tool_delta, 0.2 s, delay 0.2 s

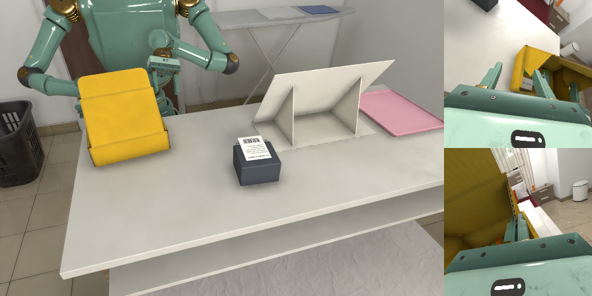R -429 509 793, 24 0 -97, -96 15 -24, 2. L -200 471 934, 15 57 -81, -88 -29 -37, 64. Base. Camera 1400, 0 62 79, 100 1 0

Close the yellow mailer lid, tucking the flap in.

R499500500500499500498 L529489493488473501500 B500500500
